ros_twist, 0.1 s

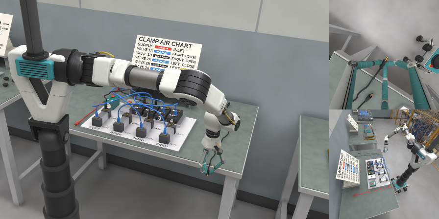R 151 -661 851, 0 0 -100, 4 100 0, 4, tips 0 -13 197, 4 5 195, -3 5 195. Base. Camera -1025 -635 1803, 86 14 -48, 18 -98 5

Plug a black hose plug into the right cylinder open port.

twist: {linear: {x: -0.046, y: 0.008, z: -0.005}, angular: {x: 0.02, y: -0.02, z: 0.06}}
gripper: {position: 0.025}
thumb: {thumb_x: 0.000, thumb_y: 0.000, thumb_z: 0.000}
index: {index_x: 0.000, index_y: 0.000, index_z: 0.000}
middle: {middle_x: 0.000, middle_y: 0.000, middle_z: 0.000}
cmd_vel: {linear: {x: 0.000, y: 0.000}, angular: {z: 0.00}}
